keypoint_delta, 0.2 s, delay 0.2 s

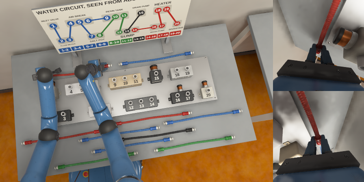R -182 1293 422, 36 84 41, -17 -37 91, 20. L -548 1294 358, -46 86 20, 17 30 -94, 20. Base. Camera 1361, 0 98 21, 100 0 0

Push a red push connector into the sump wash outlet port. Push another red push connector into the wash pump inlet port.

R500500498497491521503506484 L501499499496494518502505481 B500500500
